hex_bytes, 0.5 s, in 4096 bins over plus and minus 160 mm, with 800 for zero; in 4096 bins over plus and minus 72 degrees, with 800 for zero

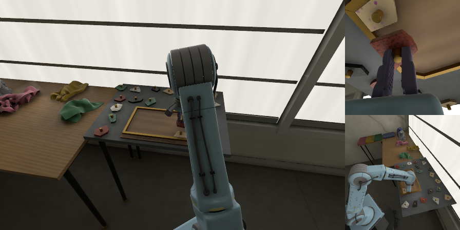R 37 536 607, -4 100 -8, -90 0 44, 12. Base. Head -27 40. Camera 1446, 0 64 77, 100 0 0

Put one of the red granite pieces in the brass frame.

80D7F989B8027FD7D9E3E800800800800800
